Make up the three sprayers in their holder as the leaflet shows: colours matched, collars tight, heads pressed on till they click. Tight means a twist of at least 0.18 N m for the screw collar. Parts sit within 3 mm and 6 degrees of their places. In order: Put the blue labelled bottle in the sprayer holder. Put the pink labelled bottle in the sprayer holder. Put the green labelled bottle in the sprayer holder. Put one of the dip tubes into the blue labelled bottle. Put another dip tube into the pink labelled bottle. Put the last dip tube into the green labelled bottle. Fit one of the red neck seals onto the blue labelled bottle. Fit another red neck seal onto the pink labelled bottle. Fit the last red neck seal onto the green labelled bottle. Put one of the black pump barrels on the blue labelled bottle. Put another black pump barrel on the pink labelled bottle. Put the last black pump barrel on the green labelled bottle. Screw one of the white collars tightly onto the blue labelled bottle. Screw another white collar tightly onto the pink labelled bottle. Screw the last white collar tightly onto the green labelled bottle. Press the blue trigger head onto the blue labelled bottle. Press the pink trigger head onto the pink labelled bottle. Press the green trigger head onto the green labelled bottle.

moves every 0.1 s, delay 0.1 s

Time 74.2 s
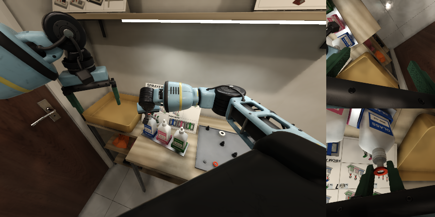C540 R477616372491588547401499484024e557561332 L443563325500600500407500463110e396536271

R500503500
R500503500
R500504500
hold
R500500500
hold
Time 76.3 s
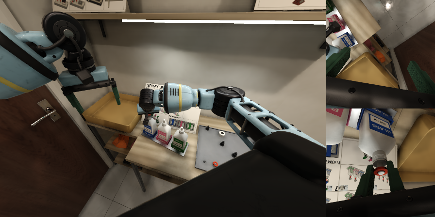C540 R477617373491588547401499484024e557562332 L443563325500600500407500463110e395536271

hold
R500500500
hold
hold
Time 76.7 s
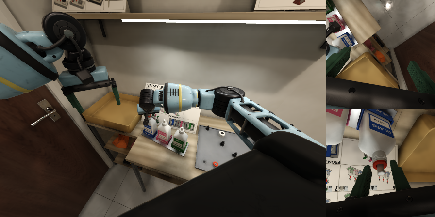C540 R477617372491588547401499484036e557562332 L443563325500600500407500463110e396536271

R500500500
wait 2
R500491500
R502481498499500500504
R509477489498500499500
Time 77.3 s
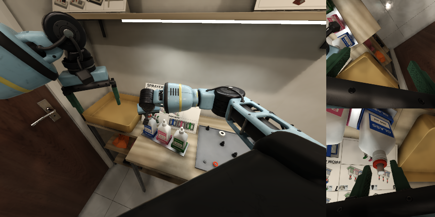C540 R477616372491588547401499484036e557561332 L443563325500600500407500463110e395536271

R518479478497500499500
R529490466495500499500e531493499
R539503457493500499500e539498496
R544512456492500499500e542504493
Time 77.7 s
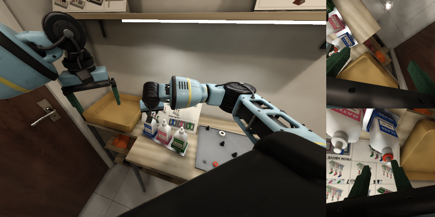C540 R485608363492590543401500484040e566557332 L443563325500600500407500463110e396536271

R546517458492500498500e543507490
R545521461491500498500e541508488
R546523463491500498500e541507485
R548526467491500498500e544507481
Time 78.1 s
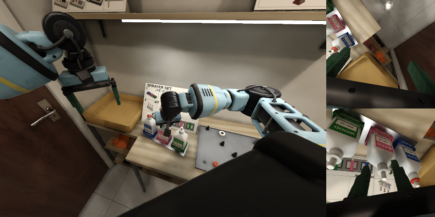C540 R504614345494594533401499483040e584560328 L443563325500600500407500463110e395536271

R551526472492500498500e546505476
R554528476492501498500
R554528478491500498500
R552529480491500499500
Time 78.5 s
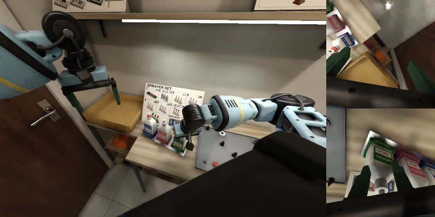C540 R529627331497598520401500484040e609562314 L443563325500600500407500463110e395536271

R551529481492500499500
R552528481492500498500
R552527481492500498500
R551526483493500499500
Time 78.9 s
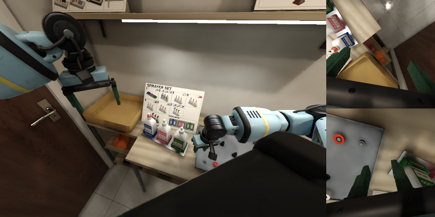C540 R549638324498600509401500483040e622561303 L443563325500600500407500463110e395536271

R548524484494500499500
R535517488
R522511492
R510506497
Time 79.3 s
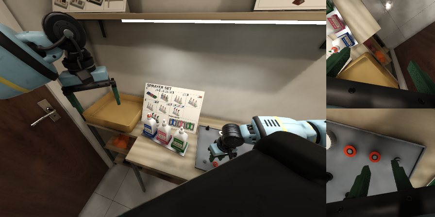C540 R569648317500600500401500483040e631556290 L443563325500600500407500463110e395536271

hold
hold
hold
hold
R498509499499500500500
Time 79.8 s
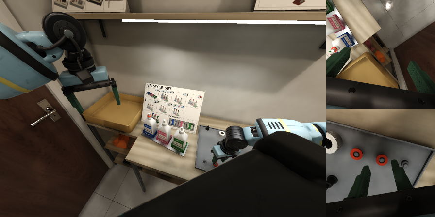C540 R571650316500600501401500483040e632556288 L443563325500600500407500463110e395536271

R497519499
R498519499
R499513499
R499507499
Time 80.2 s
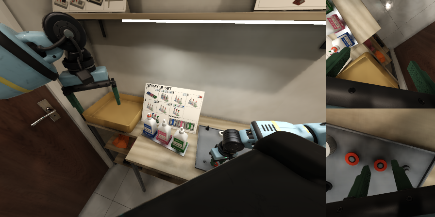C540 R571656316500600500401500483040e630559291 L443563325500600500407500463110e395536271

R499502499500500500479
R500500500
hold
hold
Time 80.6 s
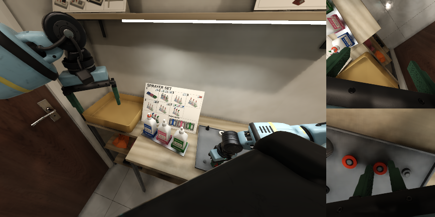C540 R570658316500600500401500483025e630559292 L443563325500600500407500463110e395536271

R500498500
R499488500500500500493
R497476501500500500504
R490464503
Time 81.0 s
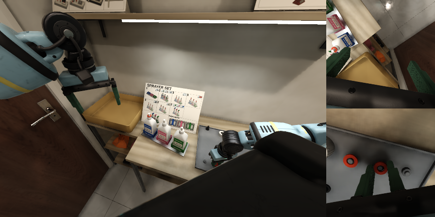C540 R570655316500600500401500483025e630558291 L443563325500600500407500463110e395536271

R480455507
R470452513
R462454517e483501527
R456457519e474501537
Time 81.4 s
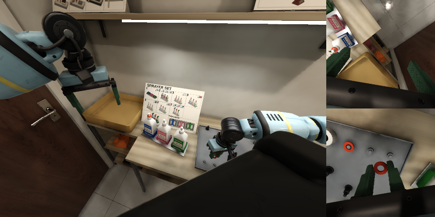C540 R560635320500600500401500484025e628556296 L443563325500600500407500463110e395536272

R454459522
R456463525
R457466530
R454472533
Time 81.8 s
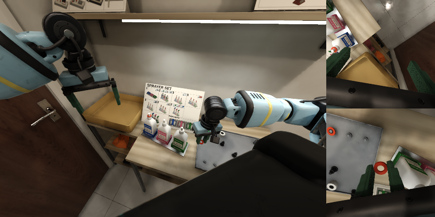C540 R543619328500600499401500483025e617556308 L443563325500600500407500463110e396536271

R451478534
R449486536e448496532
R448493536e446496527
R449498533e447499522
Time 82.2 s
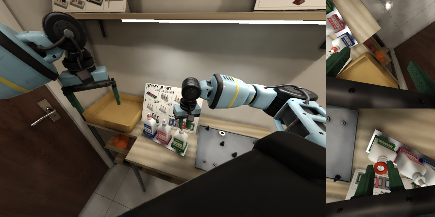C540 R519608345500600499401500484025e590555327 L443563325500600500407500463110e396536271

R453500530
R466504522
R477504515
R489504507
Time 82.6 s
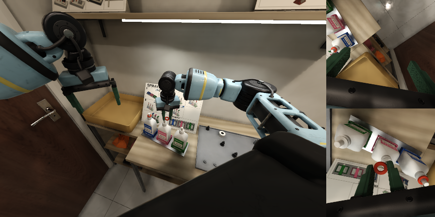C540 R502608356500600499401500484025e575555331 L443563325500600500407500463110e396536271

hold
hold
hold
hold
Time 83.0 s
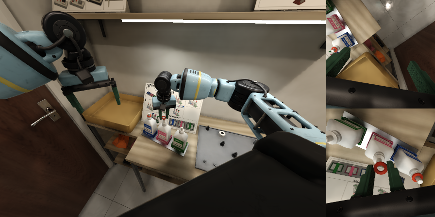C540 R499609358500600500401500483025e572555332 L443563325500600500407500463110e395536271

R502503500
R503506501
R502507501
R501506501
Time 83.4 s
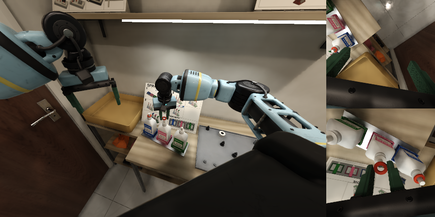C540 R500611358500600499401500483025e572556332 L443563325500600500407500463110e395536271

R500505501
R500505500
R500504500
R501504500
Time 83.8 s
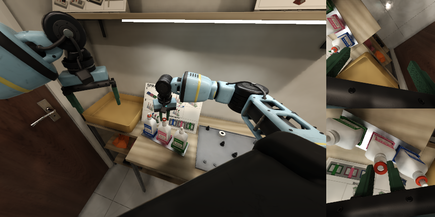C540 R500613358500600499401500483025e573557331 L443563325500600500407500463110e396536271

R501504500
R500505500
R500506500
R500506500
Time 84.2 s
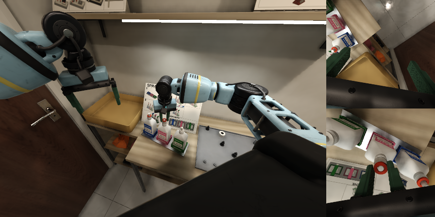C540 R500615358500600499401500484025e573558331 L443563325500600500407500463110e396536271

R501505500
R501505500
R501505500
R500505500
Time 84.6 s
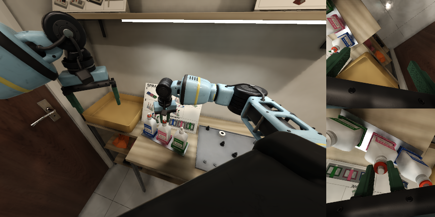C540 R500617358500600499401500483025e573559331 L443563325500600500407500463110e395536271

R500505500
hold
R500500500
hold
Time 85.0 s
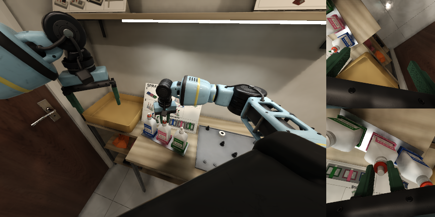C540 R500618358500600500401500484025e573560331 L443563325500600500407500463110e395536272

hold
hold
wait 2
R500500500500500500514
R500500500500500500511
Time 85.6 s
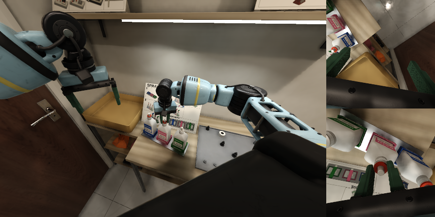C540 R500618358500600500401500483025e573560331 L443563325500600500407500463110e396536271

hold
hold
hold
R501493500
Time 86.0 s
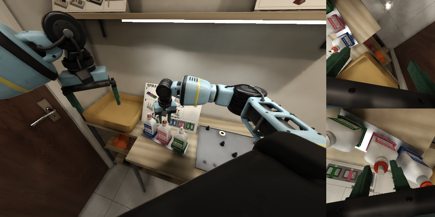C540 R500618358500600500401500483036e573560331 L443563325500600500407500463110e396536271

R502483500500500500504
R511476495
R524475487
R537482479500499500500
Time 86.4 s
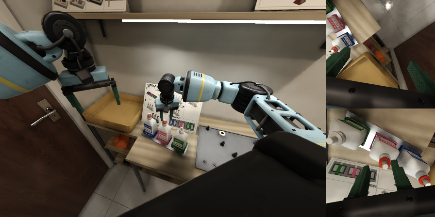C540 R504610356500600500401500483040e576557331 L443563325500600500407500463110e396536271

R547493473500498500500
R552504470
R554512470499499500500e553499472
R553518470499498499500
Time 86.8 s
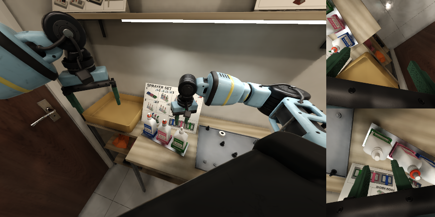C540 R528609343500600500402500481040e602555320 L443563325500600500407500463110e395536271

R551521471
R547526472499498500500
R544530474
R543532475500499500500
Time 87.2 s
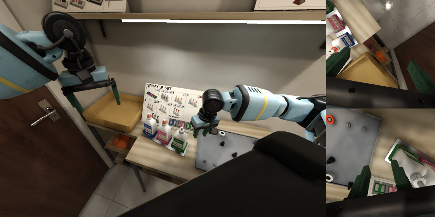C540 R546619332500600500402500479040e617556309 L443563325500600500407500463110e395536271

R545533474500498499500
R545534474
R544535475500499500500
R543536475500499500500
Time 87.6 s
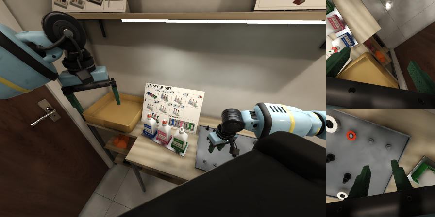C540 R568636320500600500403500477040e633553287 L443563325500600500407500463110e395536271

R542536476500498500500
R534530482
R523520488
R512511494
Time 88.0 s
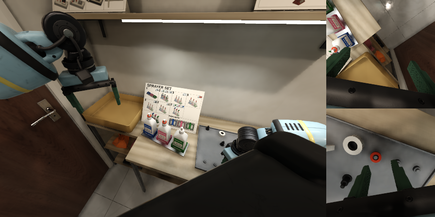C540 R582648312500600500403500475040e636550279 L443563325500600500407500463110e395536271

hold
hold
hold
hold
R500510501
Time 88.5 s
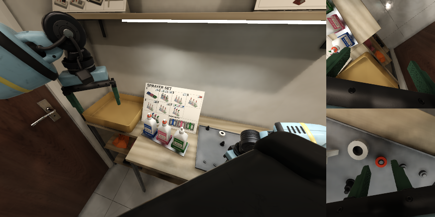C540 R584649311500600500403500475040e637549278 L443563325500600500407500463110e395536271

R500518501
R499519501
R499514502
R499507501
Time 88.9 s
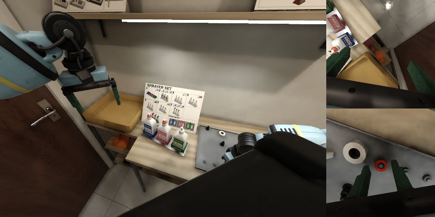C540 R584656311500600500403500475040e635552282 L443563325500600500407500463110e395536271

R500502500500500500479
hold
hold
hold
